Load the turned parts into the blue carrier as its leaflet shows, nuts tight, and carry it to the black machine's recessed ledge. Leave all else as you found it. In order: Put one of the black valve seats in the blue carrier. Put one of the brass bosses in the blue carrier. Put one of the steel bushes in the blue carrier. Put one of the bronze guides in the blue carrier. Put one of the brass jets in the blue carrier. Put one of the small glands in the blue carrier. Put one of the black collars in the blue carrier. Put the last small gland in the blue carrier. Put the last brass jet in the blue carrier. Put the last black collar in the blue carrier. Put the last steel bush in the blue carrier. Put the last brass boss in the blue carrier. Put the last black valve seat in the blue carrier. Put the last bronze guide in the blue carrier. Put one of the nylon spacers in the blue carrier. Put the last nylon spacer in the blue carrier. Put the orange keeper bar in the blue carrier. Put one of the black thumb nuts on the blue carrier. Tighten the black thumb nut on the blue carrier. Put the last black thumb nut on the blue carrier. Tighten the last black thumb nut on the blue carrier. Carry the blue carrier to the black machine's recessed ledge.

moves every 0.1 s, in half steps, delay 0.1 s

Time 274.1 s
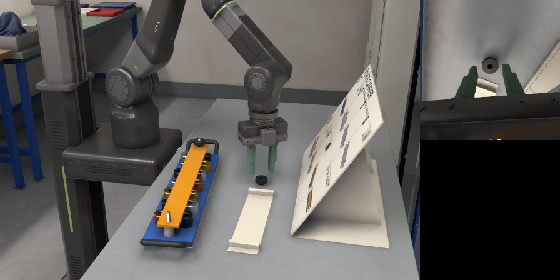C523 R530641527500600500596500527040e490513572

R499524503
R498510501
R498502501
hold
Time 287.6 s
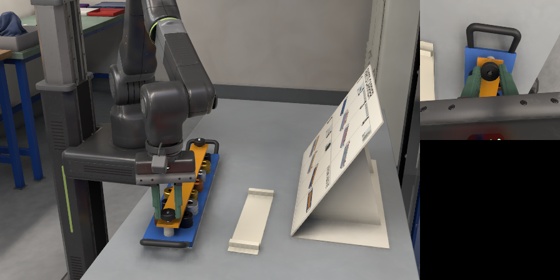C523 R478633463500600500400500492028e466521539

hold
R496500501500510500500
R496500501500550500500
R496500501500590500500
R496500501500608500500
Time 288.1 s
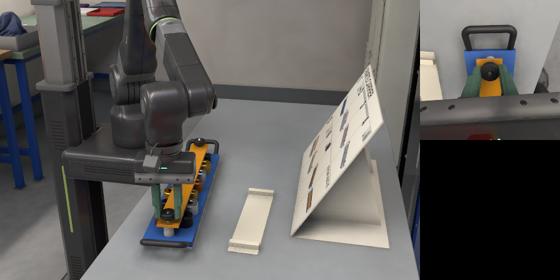C523 R478633463500600500401500516027e466521539

R496500501500610500500
R496500501500610500500
R496500501500610500500
R496500501500610500500
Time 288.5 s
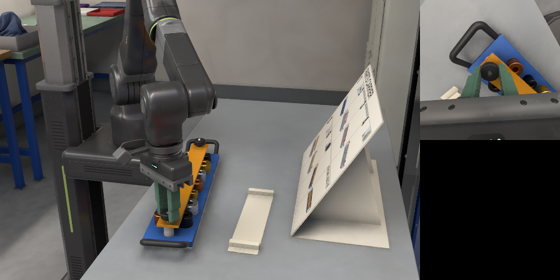C523 R478633463500600500435500576027e466521539

R496500501500612500500
R496500501500612500500
R496500501500610500500
R497500503500610500500
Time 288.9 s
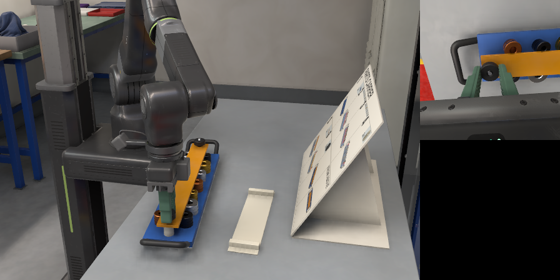C523 R478633463501600500521500598027e466521539

R497500503500610500500
R495500504500612500500
R495500504500612500500
R497500503500610500500
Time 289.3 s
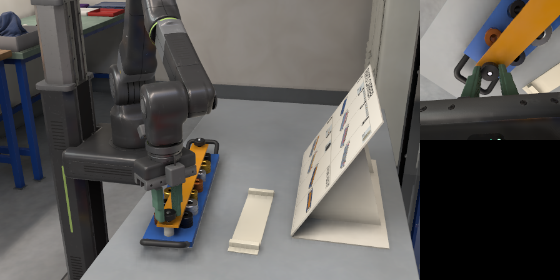C523 R478633463500600500586500551027e466521539

R497500503500610500500
R497500503500610500500
R497500503500610500500
R497500503500612500500
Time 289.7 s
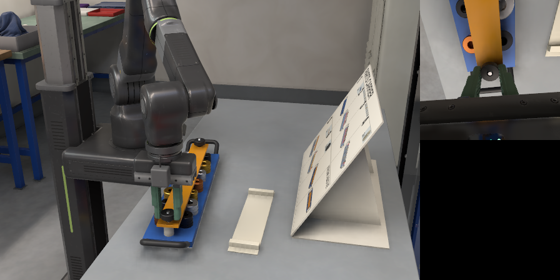C523 R478633463500600499596500473027e466521539

R497500503500612500500
R497500503500610500500
R497500503500610500500
R497500503499610498500
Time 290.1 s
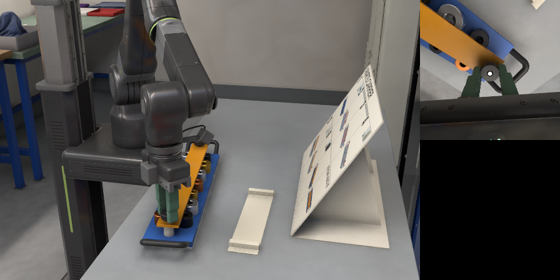C523 R478633463500600500547500412027e466521539

R497500503499610498500
R497500503500612500500
R499500503500612500500
R499500503499610498500
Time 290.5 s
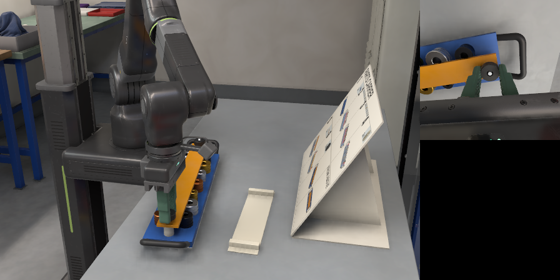C523 R478633463500600500477500403027e466521539

R499500503500600500500
R496500501500560500500
hold
R496500501500504500500
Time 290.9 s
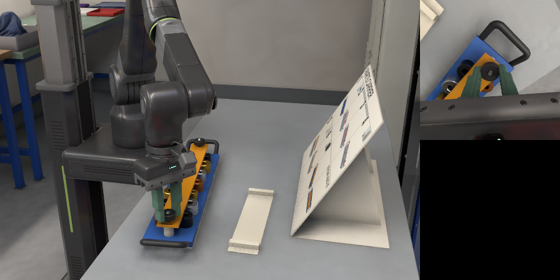C523 R478633463500600500421500438027e466521539

hold
hold
R499498503
hold
hold
hold
R499498503500500500500
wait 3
R499498503500500500515
R499498503500500500510
hold
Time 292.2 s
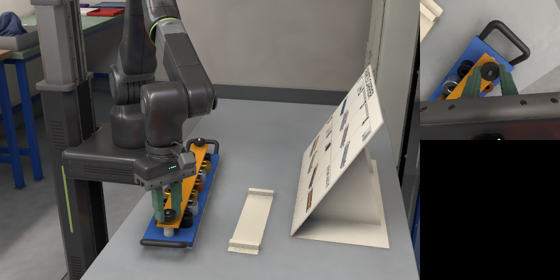C523 R478633463500600500421500439027e466521539

hold
hold
hold
R501498502500498500500
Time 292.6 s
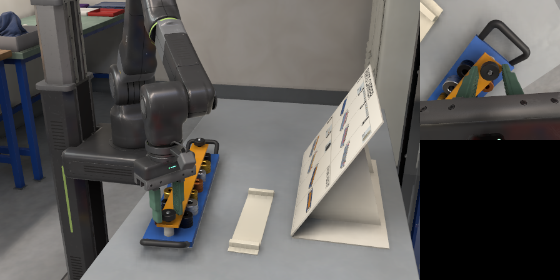C523 R478633463500600500421500439037e466521539

R498500501500466500500
R498500501500424500500
R498500501500398500500
R499498503500392500500
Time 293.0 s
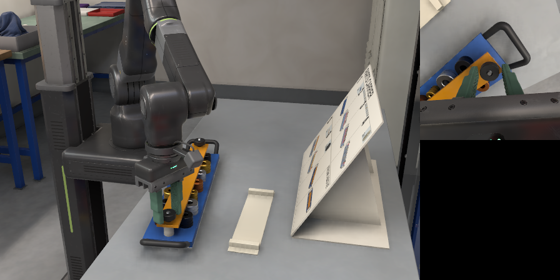C523 R478633463500600500440500420037e466521538

R499498503499390498500
R499498503499390498500
R499498503500392500500
R501498502498392501500
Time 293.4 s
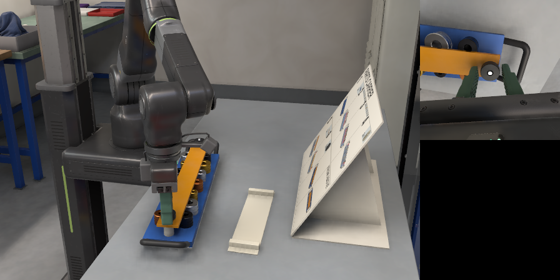C523 R478633463501600500517500401037e466521538

R501500502498390501500
R499498503500390500500
R499498503500390500500
R498498501500392500500
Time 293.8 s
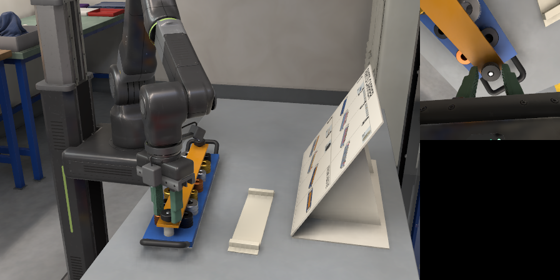C523 R478633463500600500583499445037e466521539

R499500503500392500500
R501500502500390500500
R501498502498390501500
R499498503498392501500
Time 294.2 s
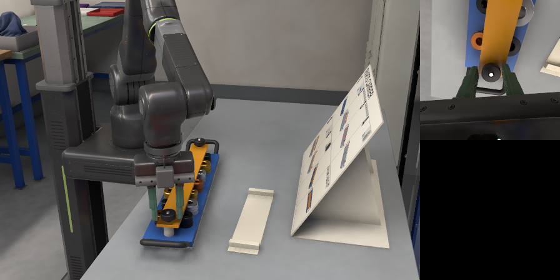C523 R478633463501600500597499523037e466521538

R499498503500392500500
R498498501500390500500
R500498500498390501500
R501498502498392501500
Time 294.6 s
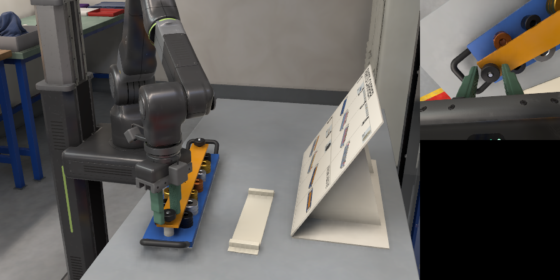C523 R478633463501600500550500587037e466521538

R499498504500392500500
R499498503500390500500
R498498501498390501500
R501498502498392501500
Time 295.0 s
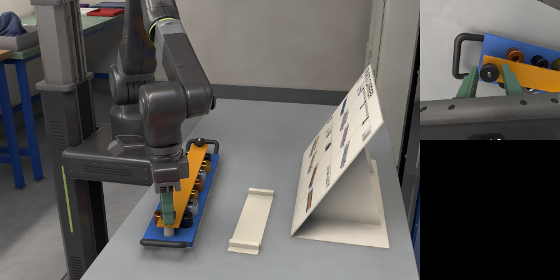C523 R478633463501600500481500598037e466521538

R501498502500392500500
R499500503500390500500
R499500503500390500500
R499498503498392501500
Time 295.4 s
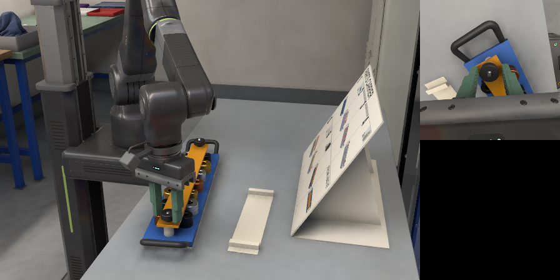C523 R478633463500600500411500545037e466521538

R501498502498424501500
R499498503500468500500
hold
hold
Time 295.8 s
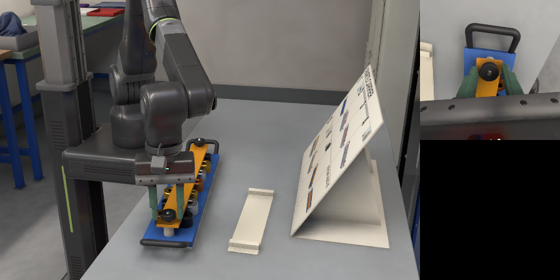C523 R478633463500600500400500492037e466521539

R501498502500500500462
hold
hold
hold
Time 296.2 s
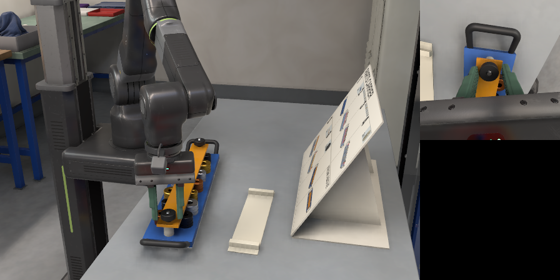C523 R478633463500600500400500491037e466521538

hold
hold
R496498501500502500500
R496498501500532500500
R496498501500576500500
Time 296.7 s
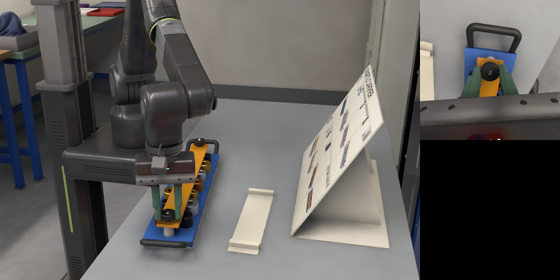C523 R478633463500600500400500492028e466521538

R496498501500602500500
R496498501500610500500
R496498501500612500500
R496498501500610500500
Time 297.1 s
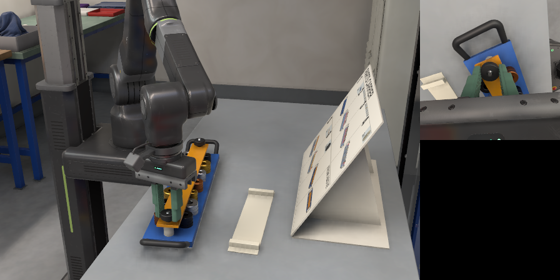C523 R478633463500600500416500555028e466521538

R496498501500610500500
R496498501500612500500
R494498502500612500500
R494498502500610500500
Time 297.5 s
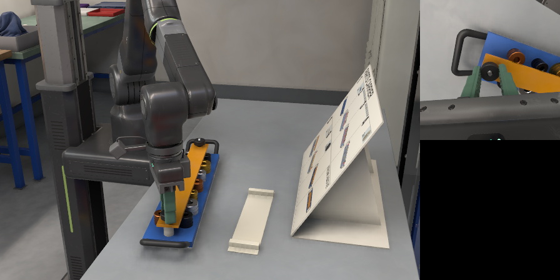C523 R478633463500600500483500598028e466521538

R494498502500610500500
R494498502500610500500
R495498504500610500500
R495498504500612500500
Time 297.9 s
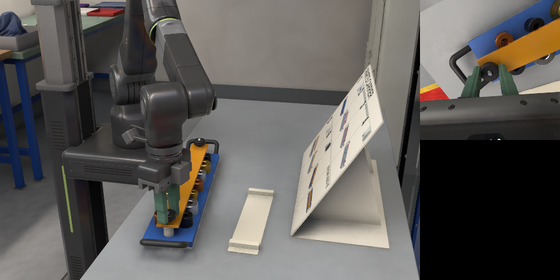C523 R478633463501600500559500580028e466521538

R495498504502612499500
R495498504502610499500
R495498504502610499500
R497498503502610499500
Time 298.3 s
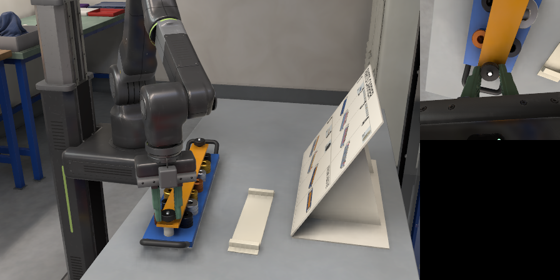C523 R478633463500600499599500512028e466521539

R497498503502612499500
R497498503500612500500
R497498503500610500500
R497500503500610500500
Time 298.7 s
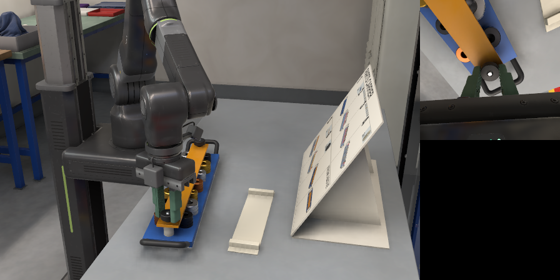C523 R478633463500600500577500436028e466521538

R497500503500610500500
R497500503499612498500
R497500503499612498500
R497500503500610500500
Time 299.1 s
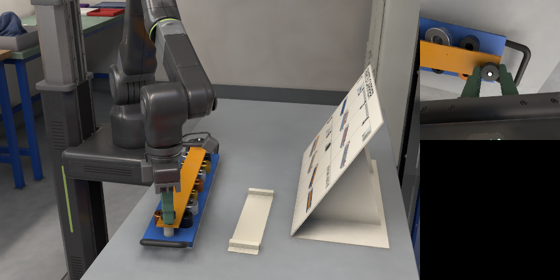C523 R478633463500600500506500400028e466521538

R499500503500610500500
R499500503500610500500
R498500501500578500500
R496498501500534500500
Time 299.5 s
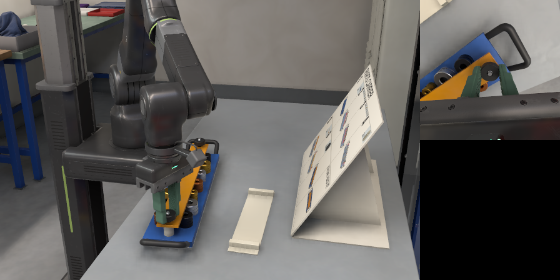C523 R478633463500600500431500427028e466521538

hold
hold
R499498503500500500500
hold
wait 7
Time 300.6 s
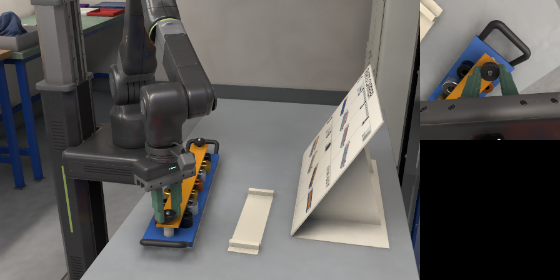C523 R478633463500600500421500439028e466521539

R499498503500500500515
R499498503500500500510
hold
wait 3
R501498502500482500500
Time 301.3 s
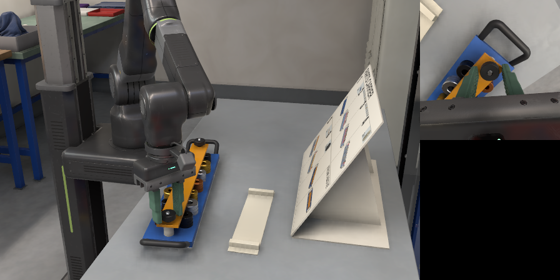C523 R478633463500600500421500439038e466521539

R498500501500440500500
R498500501500406500500
R498498501500392500500
R499498503500390500500
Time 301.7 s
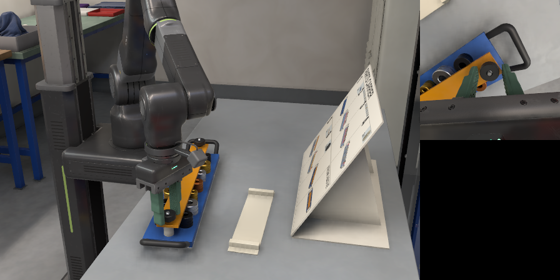C523 R478634463500600500450500413038e466521538

R499498503500392500500
R501498502500392500500
R501498502500390500500
R499498503500390500500
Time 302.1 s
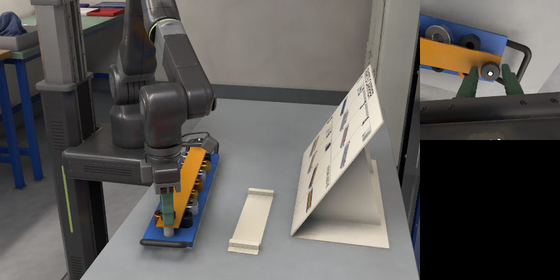C523 R478634463500600500519500402038e466521538

R499498503499392498500
R498498501499392498500
R498500501498392501500
R501500502498390501500
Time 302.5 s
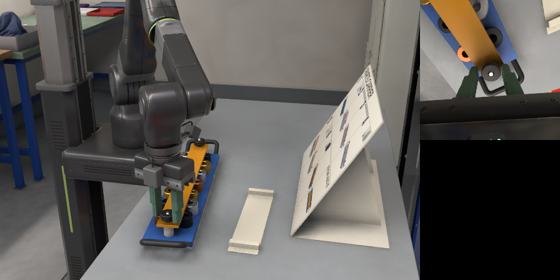C523 R478633463501600500590499455038e466521538

R501498504500390500500
R499498503500392500500
R498498501500392500500
R499498503500390500500
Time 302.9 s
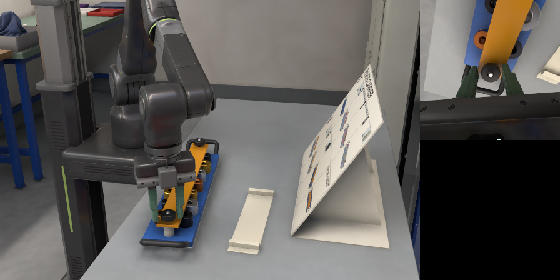C523 R478634463501600500597499525038e466521538

R501498502498390501500
R501498502498392501500
R501498502498392501500
R499498503500392500500
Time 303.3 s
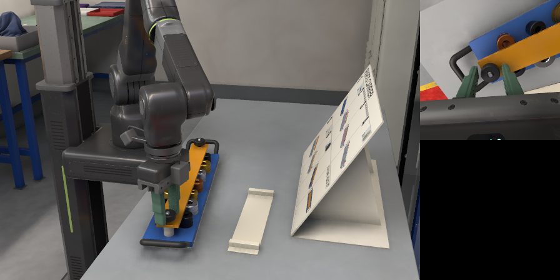C523 R478634463501600500539500592038e466521538

R499498503500390500500
R498500501500390500500
R499500503498392501500
R499498503498392501500
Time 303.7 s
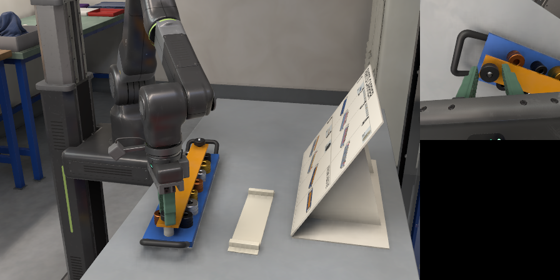C523 R478634463501600500460500592038e466521538

R501496502500390500500
R501498502500390500500
R499500503500392500500
R499498503498408501500
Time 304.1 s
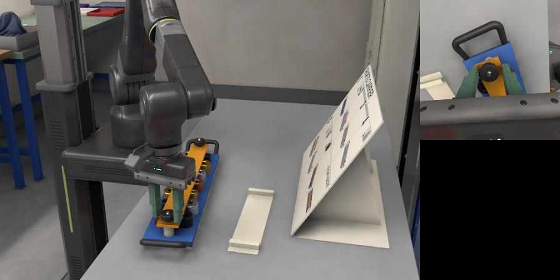C523 R478634463500600500406500534038e466521538

R500498500500450500500
hold
hold
R499498503
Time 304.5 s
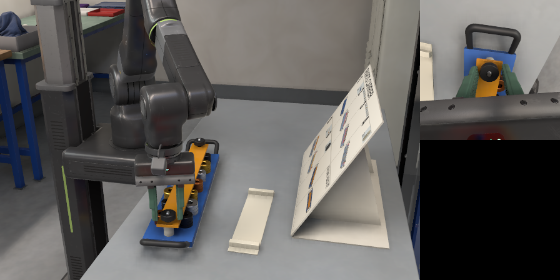C523 R478634463500600500400500492038e466522538

R499498503497500499462
R499498503
R499498503500500500500
hold
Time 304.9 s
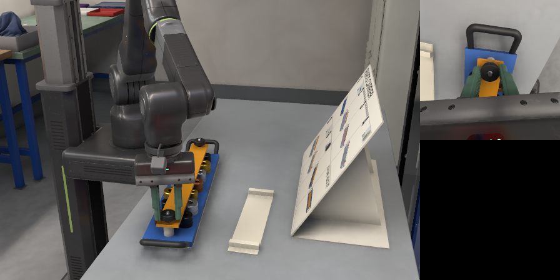C523 R478634463501600499400501492029e466521539

hold
hold
R497498503500516500500
R497498503500558500500
R497498503500594500500
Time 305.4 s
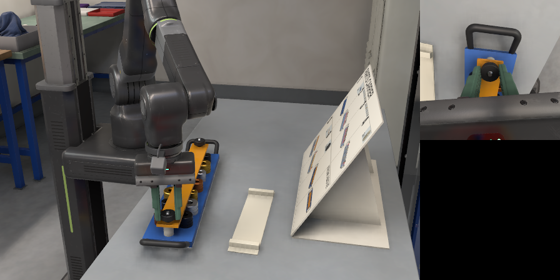C523 R478634463500600500400500496028e466521538

R497500503500608500500
R497500503500610500500
R497500503500612500500
R497500503500612500500
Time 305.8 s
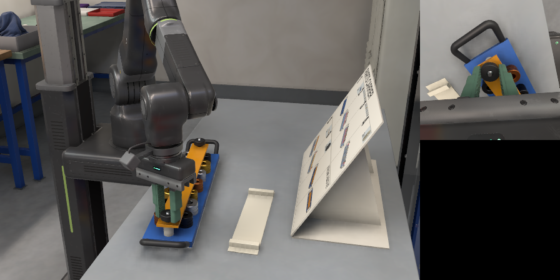C523 R478634463500600500424500565028e466521538

R497500503500610500500
R497500503500610500500
R497500503500610500500
R497500503500612500500
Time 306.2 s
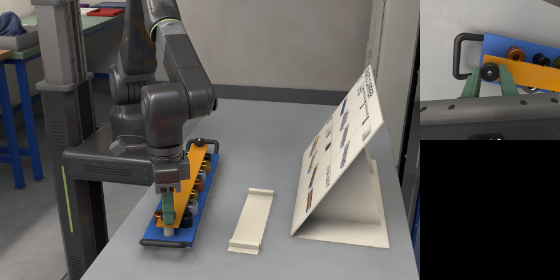C523 R478634463500600500495500600028e466521538

R497500503500612500500
R497500503500610500500
R497500503500610500500
R497500503500612500500
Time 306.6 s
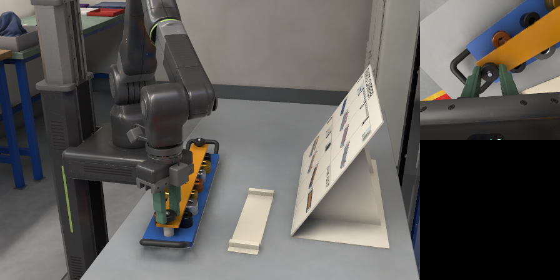C523 R478634463500600500569500572028e466521538

R497500503500612500500
R497500503500610500500
R497500503500610500500
R497500503500610500500
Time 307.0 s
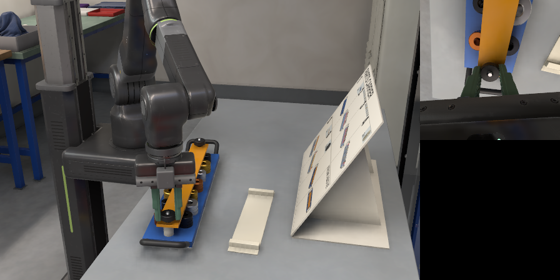C523 R478634463500600500600500509028e466521538

R497500503500612500500
R497500503500612500500
R497500503500610500500
R497500503500610500500
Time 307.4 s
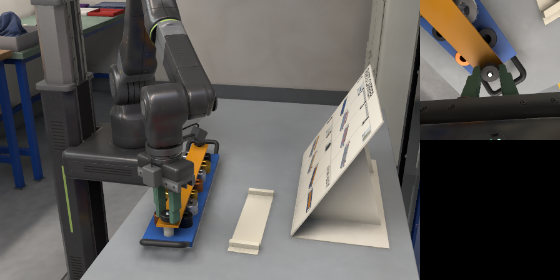C523 R478634463500600500568500427028e466521538

R497500503500612500500
R497500503500612500500
R497500503500610500500
R497500503500610500500
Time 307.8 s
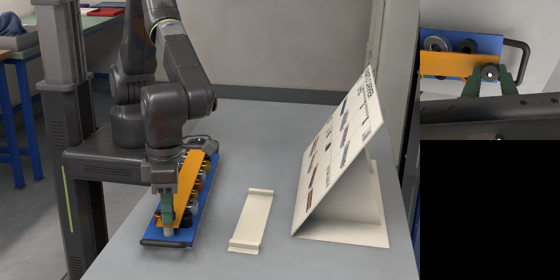C523 R478634463500600500493500400028e466521538

R497500503500610500500
R497500503500594500500
R497500503500552500500
R497500503500518500500
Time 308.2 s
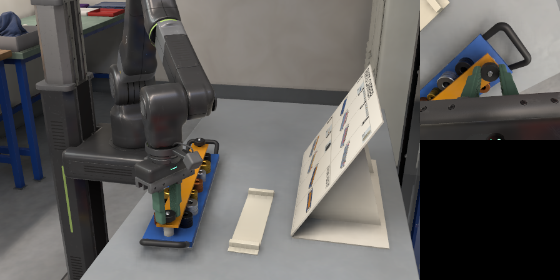C523 R478634463500600500426500432028e466521538

hold
hold
R499498503500500500500
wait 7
R499498503500500500515
R499498503500500500510
hold
hold
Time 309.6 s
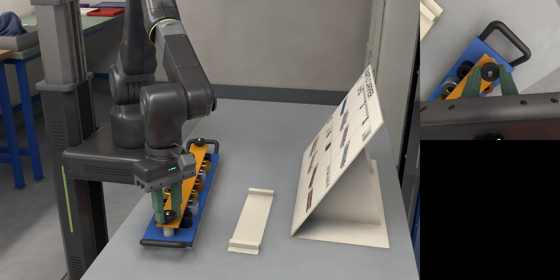C523 R478634463501600500421500438028e466521538

hold
hold
R501498502500496500500
R499500503500460500500
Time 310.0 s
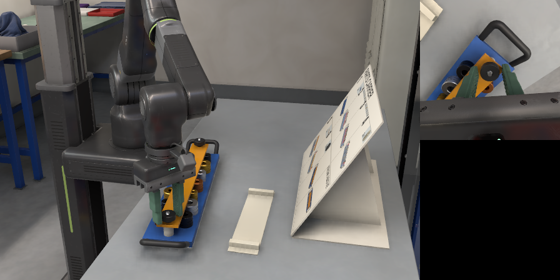C523 R478634463500600500421500438038e466521538

R498500501500418500500
R498500501500396500500
R499498503500392500500
R499498503500390500500
